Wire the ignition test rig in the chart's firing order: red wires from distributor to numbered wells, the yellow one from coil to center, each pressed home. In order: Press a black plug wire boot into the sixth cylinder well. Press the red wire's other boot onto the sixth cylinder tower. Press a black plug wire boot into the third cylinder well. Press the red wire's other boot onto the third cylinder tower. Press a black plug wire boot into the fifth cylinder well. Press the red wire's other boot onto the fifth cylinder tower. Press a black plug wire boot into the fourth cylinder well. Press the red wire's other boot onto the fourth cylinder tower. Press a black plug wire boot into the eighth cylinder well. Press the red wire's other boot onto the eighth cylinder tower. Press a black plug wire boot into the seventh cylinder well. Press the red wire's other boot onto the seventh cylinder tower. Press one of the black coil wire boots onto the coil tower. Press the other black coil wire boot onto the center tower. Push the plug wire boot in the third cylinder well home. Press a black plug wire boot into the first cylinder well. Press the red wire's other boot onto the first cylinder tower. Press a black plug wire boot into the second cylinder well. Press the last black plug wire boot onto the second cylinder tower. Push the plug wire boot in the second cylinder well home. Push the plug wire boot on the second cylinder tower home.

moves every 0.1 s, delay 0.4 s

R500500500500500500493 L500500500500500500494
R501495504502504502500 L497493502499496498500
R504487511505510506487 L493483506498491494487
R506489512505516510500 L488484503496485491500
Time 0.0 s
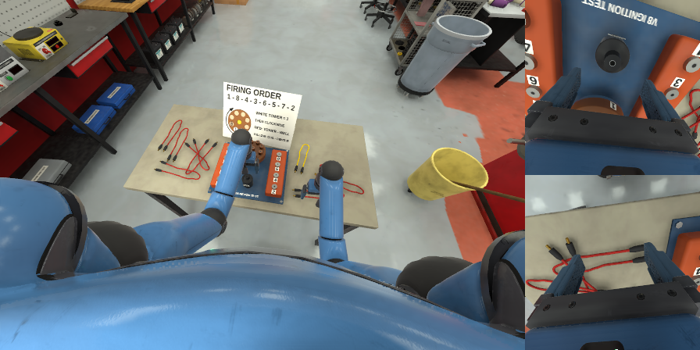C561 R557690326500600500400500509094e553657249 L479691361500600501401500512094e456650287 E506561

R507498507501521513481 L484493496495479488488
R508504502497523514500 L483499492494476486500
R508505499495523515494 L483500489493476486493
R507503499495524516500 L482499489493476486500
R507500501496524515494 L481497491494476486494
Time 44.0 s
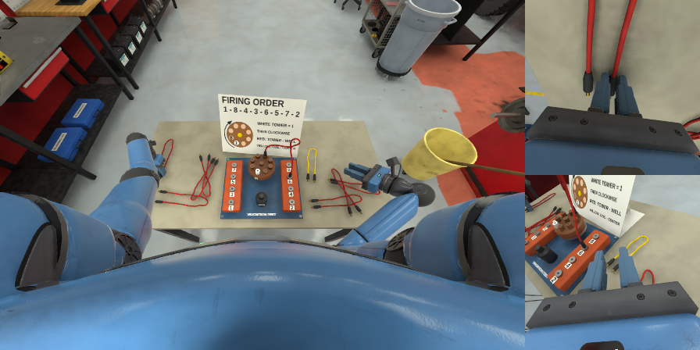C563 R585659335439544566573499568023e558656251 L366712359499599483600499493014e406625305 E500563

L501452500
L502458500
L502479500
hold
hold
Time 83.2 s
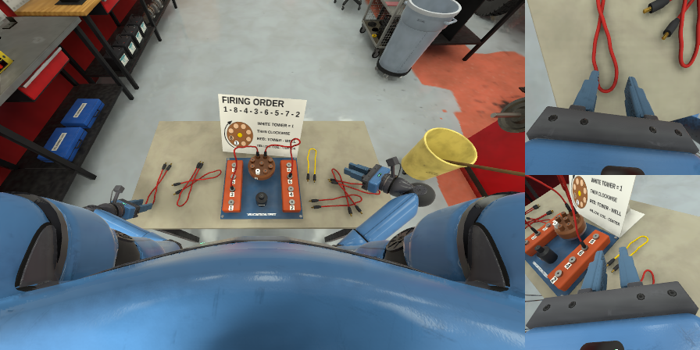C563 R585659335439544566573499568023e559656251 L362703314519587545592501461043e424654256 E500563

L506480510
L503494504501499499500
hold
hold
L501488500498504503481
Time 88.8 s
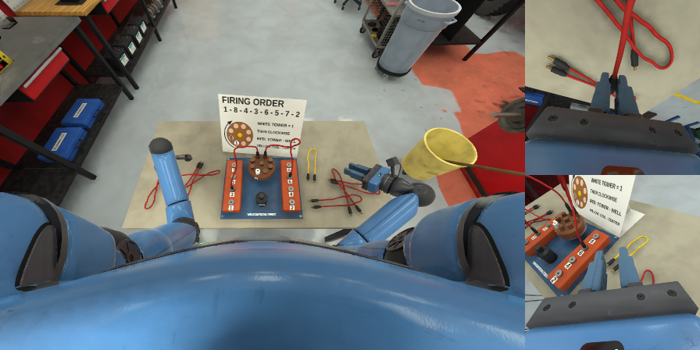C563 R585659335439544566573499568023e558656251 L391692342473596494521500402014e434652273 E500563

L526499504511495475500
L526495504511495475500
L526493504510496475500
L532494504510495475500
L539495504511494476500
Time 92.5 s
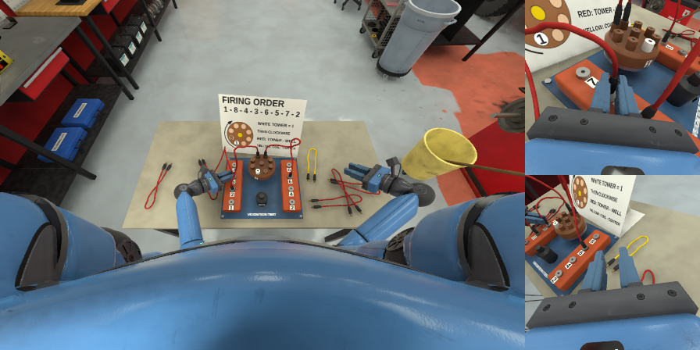C563 R585659335439544566573498568023e559656252 L464692348577534553556502417014e446656243 E500563

hold
L500503500
L500499500
L500498500
L499498499500500500514
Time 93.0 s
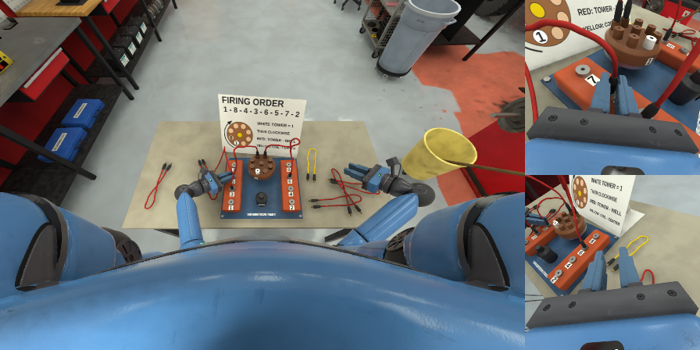C563 R585659335439544566573498568023e558656252 L463693348577534554556502417014e445656244 E500563

L499498499500500500509
hold
hold
hold
hold
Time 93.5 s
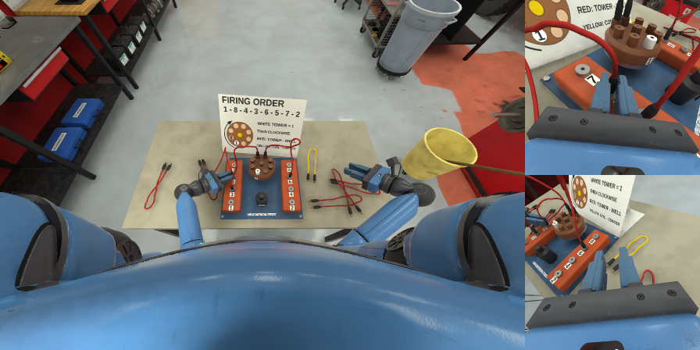C563 R585659335439544566573499568023e559656251 L464693347577535553556501417014e446656243 E500563

L499499499
L493496495
L485492489
L481489486
L483489487
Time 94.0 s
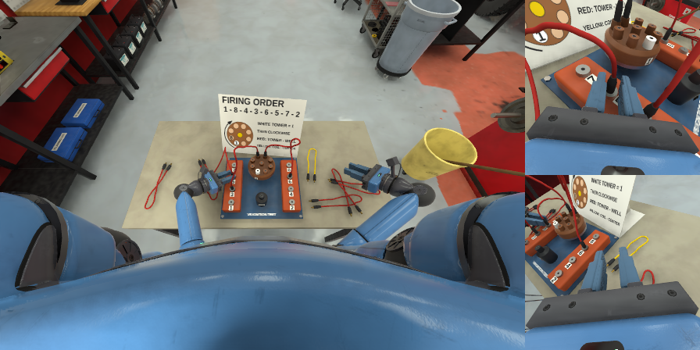C563 R585659335439544566573498568023e559656252 L463693347577536553556501417023e446656243 E500563

L490494493
L497498498
hold
hold
L493492497501504504505
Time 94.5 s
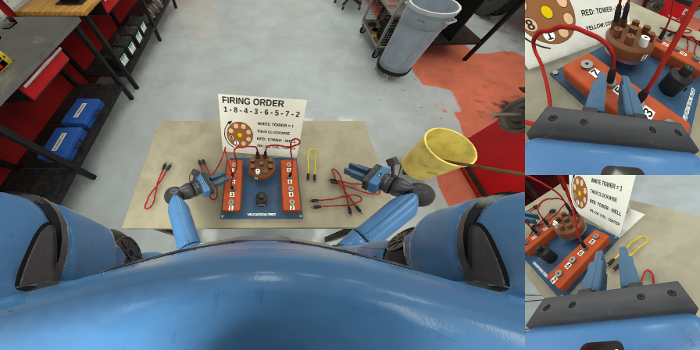C563 R585659335439544566573499568023e558656252 L456688342577536553556501417023e447656241 E500563

L486486493503509509500
L487496494504515514500
L491510497504519518500
L493516499504521520500
L494516498505521519500
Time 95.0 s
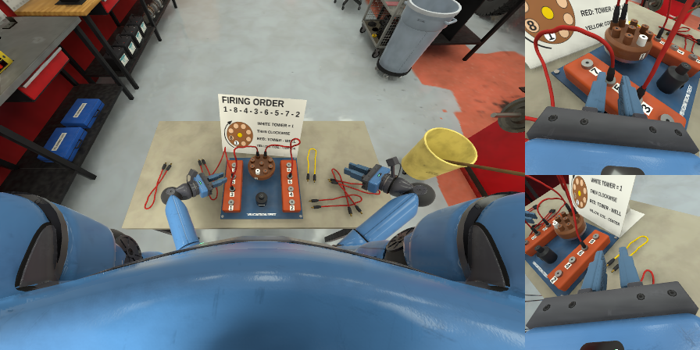C563 R585659335439544566573499568023e558656251 L454687341577537551554503416023e447656241 E500563

L492513495505521519500
L491510492505521519500
L489507490505521519500
L487506488505521520500
L486506489504520520500
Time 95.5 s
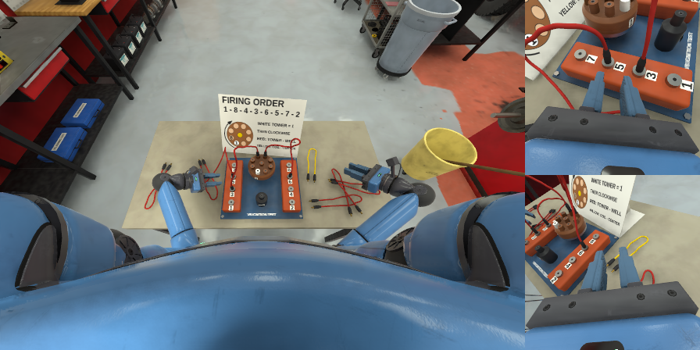C563 R585659335439544566573499568023e559656251 L449691338576559529518523404028e442656251 E500563

L488506490503520519500
L488505492503521519500
L489503495504522519500
L489499496504522518500
L489495497504521518500
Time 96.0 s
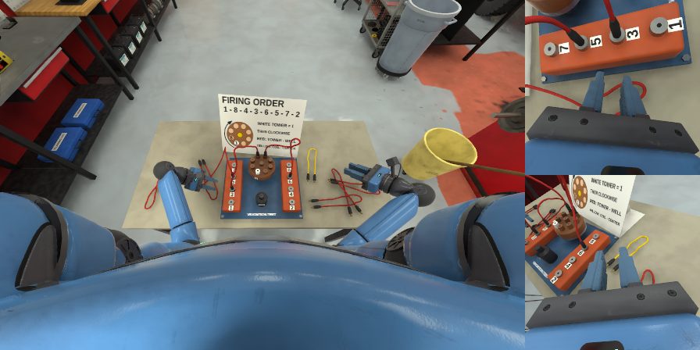C563 R585659335439544566573498568023e559656252 L442695333556582508469530410028e440656256 E500563

L489492497504521518500
L489493497504520518500
L490501497504517516500
L492509498503514512500
L496508499501508507500
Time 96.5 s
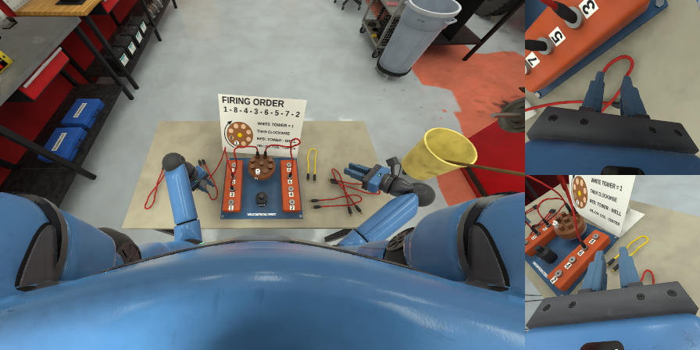C563 R585659335439544566573499568023e558656251 L436696330525597498427518433028e441656257 E500563

hold
hold
L500500500
L500501500
L500510500
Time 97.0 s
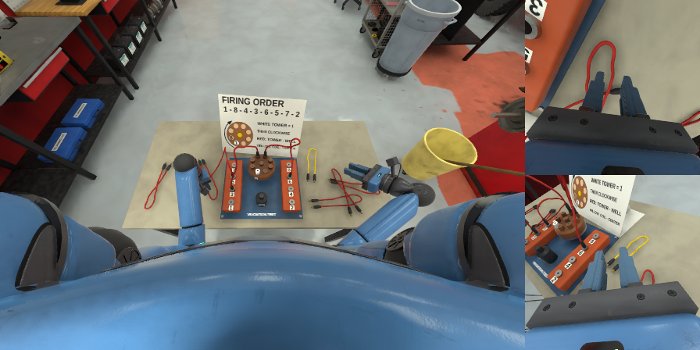C563 R585659335439544566573499568023e558656252 L431697329499600501409500458028e443656253 E500563

L500519500
L500522500
L500522500
L500522500501500500500
L501520499
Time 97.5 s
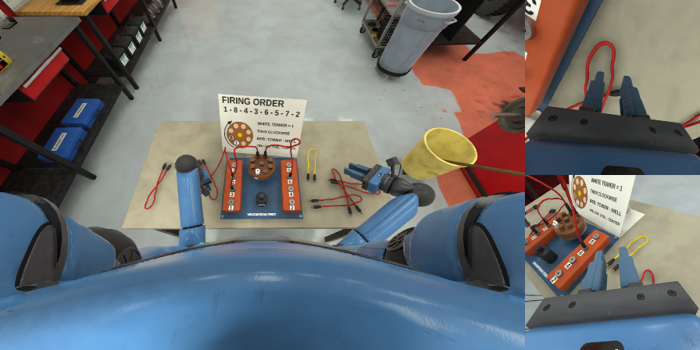C563 R585659335439544566573499568023e558656251 L431700329499600501409499458028e443656253 E500563

L501512499
hold
hold
L500499500500500500496
hold
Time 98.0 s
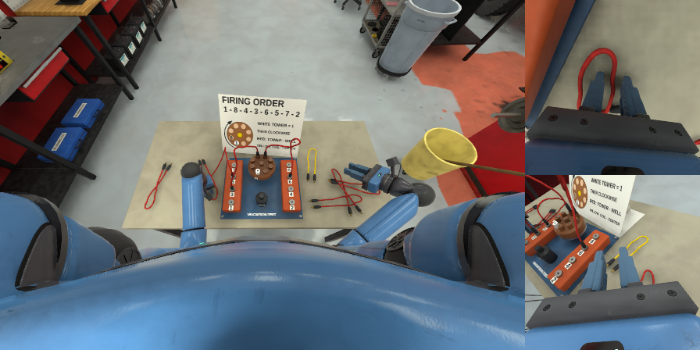C563 R585659335439544566573499568023e559656251 L431712329499600501409500458028e444656251 E500563

hold
hold
L500500500500500500496
hold
L500500500500500500496
hold
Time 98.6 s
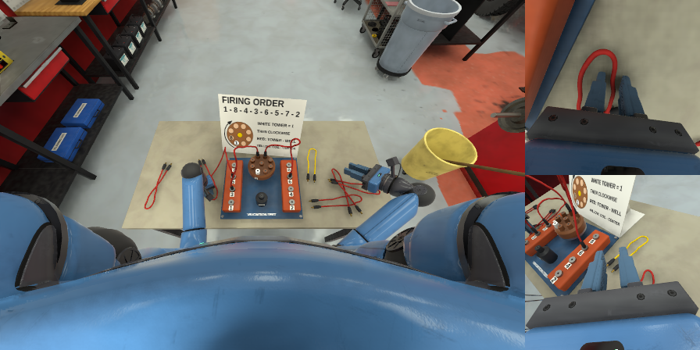C563 R585659335439544566573499568023e559656251 L431712329499600501409500458024e444656251 E500563

L500500499500500500496
hold
L500500500500500500497
hold
L500499500500500500497
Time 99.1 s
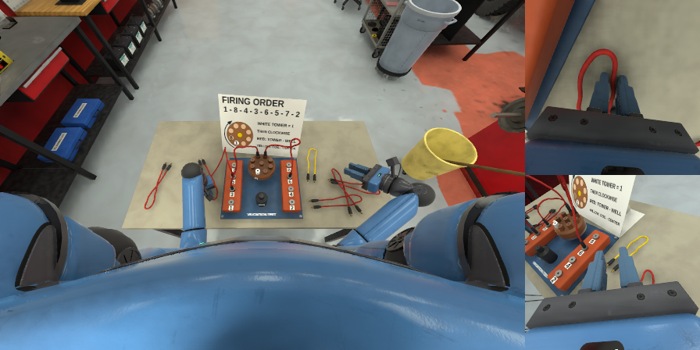C563 R585659335439544566573499568023e559656251 L431712329499600501409500458012e444656251 E500563

hold
hold
hold
L496485499500502500500
L490471498500505500500
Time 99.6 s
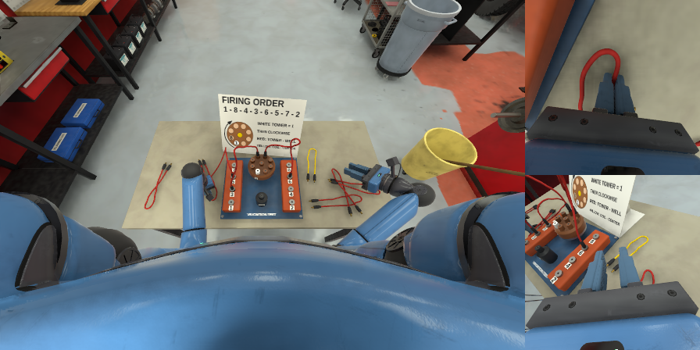C563 R585659335439544566573499568023e559656251 L431712329499600501409500458006e444656251 E500563

L483471496500508500500
L477477494500512500500
L471482495500514500500
L467488496499515500500
L465493499499515501500
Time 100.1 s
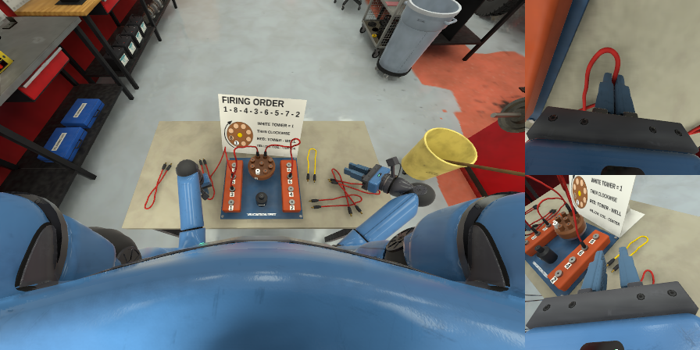C563 R585659335439544566573499568023e558656251 L428704328499600502407500463006e443656251 E500563

L466497502500515501500
L468502504500516500500
L471508505500516500500
L473514506500514501500
L475519507500512501500
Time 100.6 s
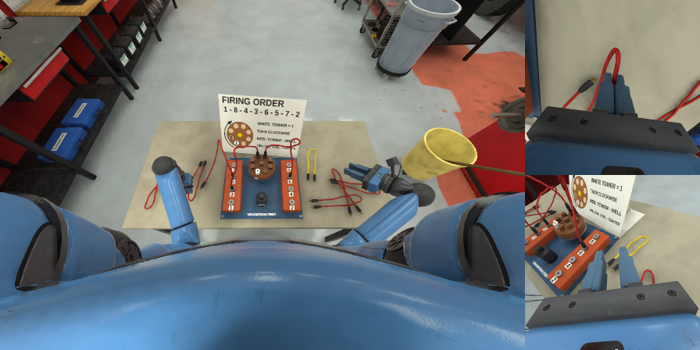C563 R585659335439544566573499568023e559656251 L411697327500600501401500489006e441656255 E500563

L478524509500511501500
L481526509500511501522
L489517505
L497505501501502500500
hold
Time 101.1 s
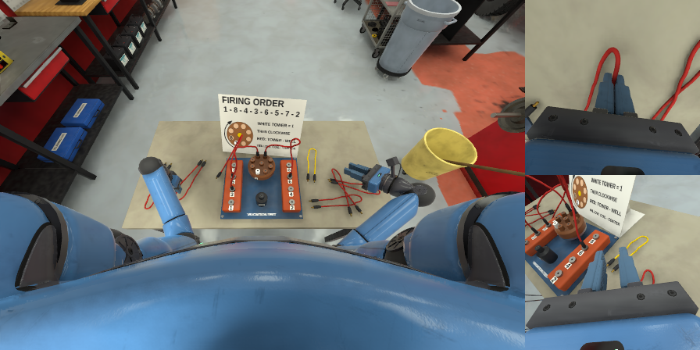C563 R585659335439544566573499568023e559656251 L395704330500600501401500517006e436655262 E500563

hold
hold
L500498501
L500487501
L500475500
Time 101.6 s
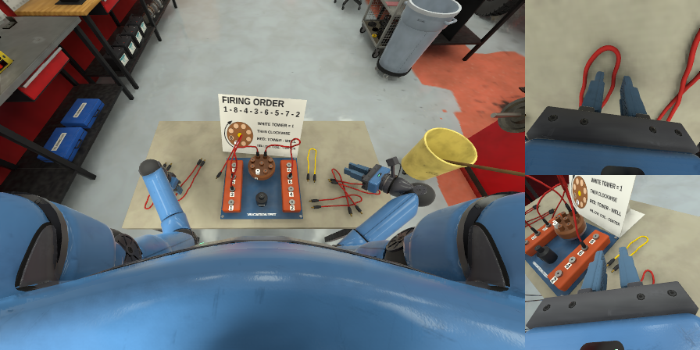C563 R585659335439544566573499568023e559656251 L391710332500600502403500525028e434654264 E500563

L500469499
L500471499
L500482499
hold
hold
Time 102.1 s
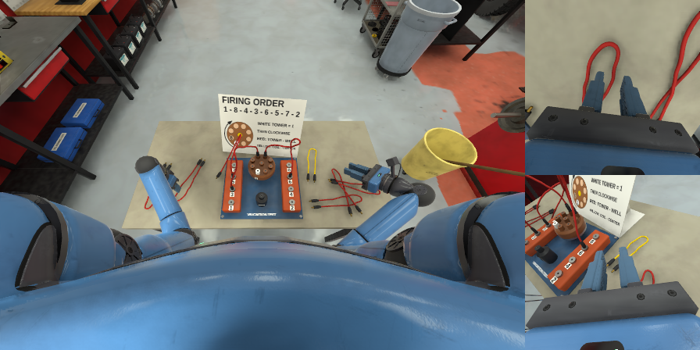C563 R585659335439544566573499568023e559656251 L392703332500600502403500525028e434654264 E500563

hold
L504492503498493499495
L508485505497485499500
L511492506496480498500
L513504506496477498505
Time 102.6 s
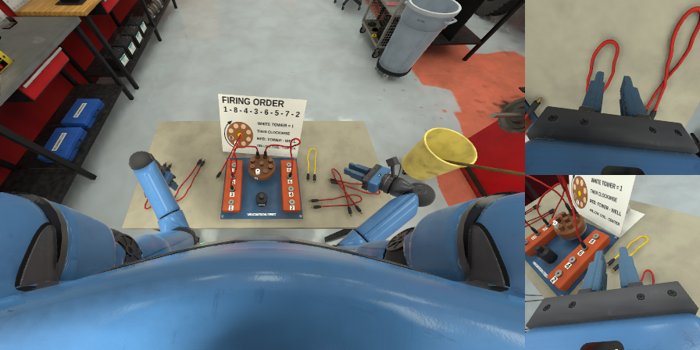C563 R585659335439544566573499568023e559656251 L391697332500600502403500525028e433654265 E500563

L513509507495475498500
L513510508495475498500
L514510507496475498500
L516509507496475498500
L516506508496475499500
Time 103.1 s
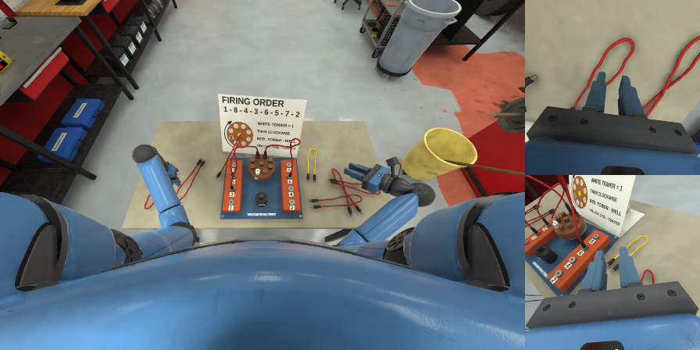C563 R585659335439544566573499568023e558656251 L397695335503600496400503491023e432653269 E500563

L516503508496475499500
L517502508496475498500
L517501509496475497500
L518501509496475497500
L519501509496475497500
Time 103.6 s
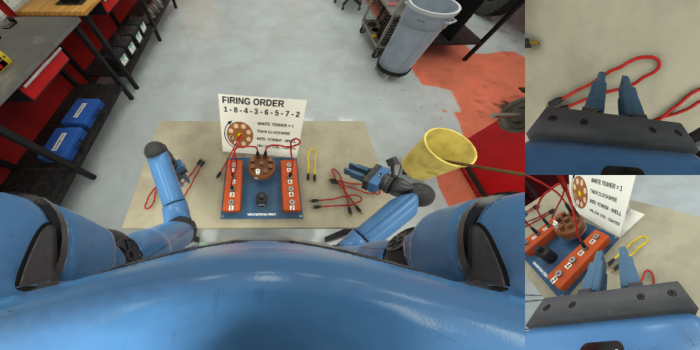C563 R585659335439544566573499568023e559656251 L406699339509599490416502445023e432652274 E500563

L520500508495475497500
L520500508495475498500
L519499508495475498500
L518497508495475498500
L517495508495475498500
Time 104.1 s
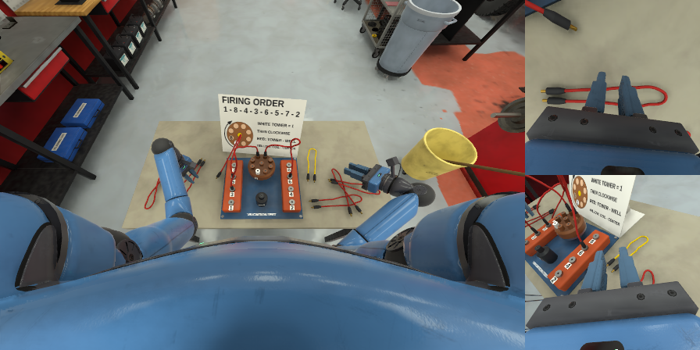C563 R585659335439544566573499568023e559656251 L416700344519597489452500413023e432651277 E500563

L516494508496475498500
L514493508496475498500
L513491507495475498500
L514491508495475498500
L514495508496476498500
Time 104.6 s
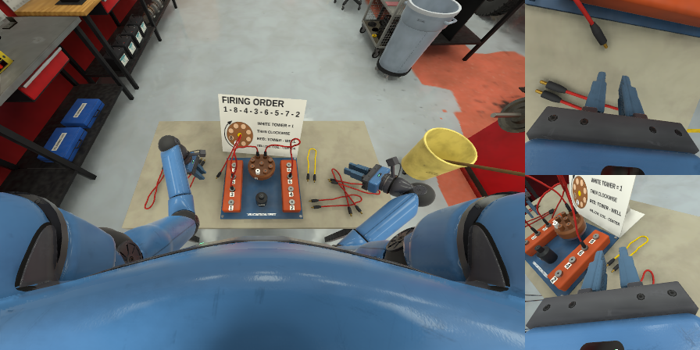C563 R585659335439544566573499568023e558656251 L426698349528596490497491400023e434650279 E500563

L514503507496480498500
L514510505497484498500
L509509503499491499500
hold
hold
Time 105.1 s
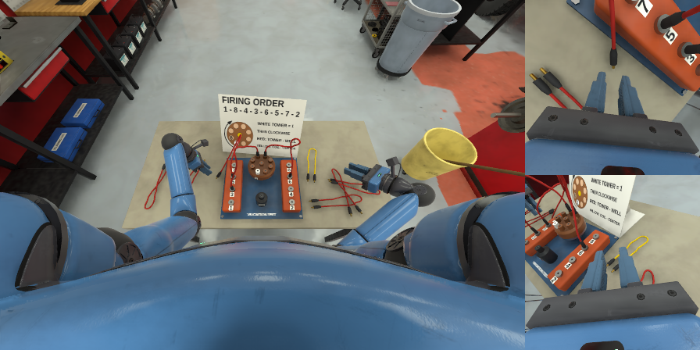C563 R585659335439544566573499568023e558656251 L434695353534594497542482411023e435650278 E500563

hold
L509510503499498501500
L518519506498496501500
L515519504
L507514501
L504510499
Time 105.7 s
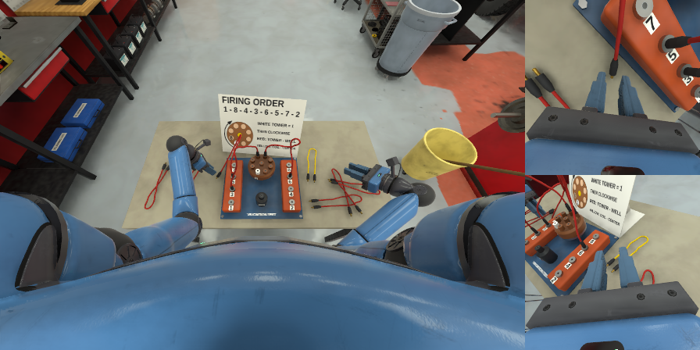C563 R585659335439544566573499568023e559656251 L437698355536593499551480417023e436651277 E500563

L503508499
L502506499
L501504500
L501502500
hold
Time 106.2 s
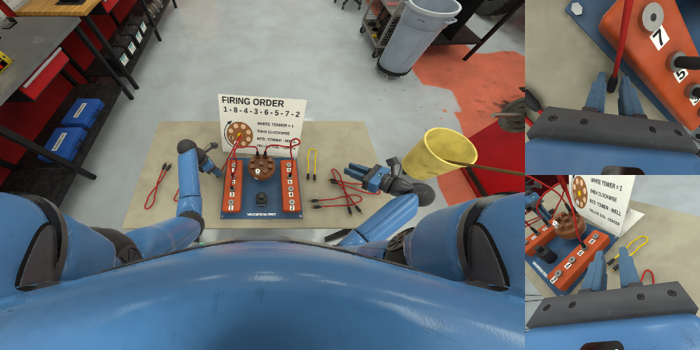C563 R585659335439544566573499568023e558656251 L443707356535594498554479419023e438651278 E500563

L500499500500500500477
hold
hold
L500500500
hold
